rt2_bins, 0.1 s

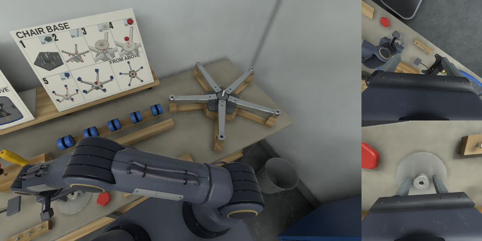R 337 303 797, 0 0 -100, 0 100 0, 58. L 227 424 1083, 0 0 -100, -48 88 0, 110. Base. Camera 36 -28 1508, 51 -25 -82, -43 -90 0

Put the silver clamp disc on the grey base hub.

0 128 128 128 128 128 128 213 128 128 128 128 128 128 0 128 128 128
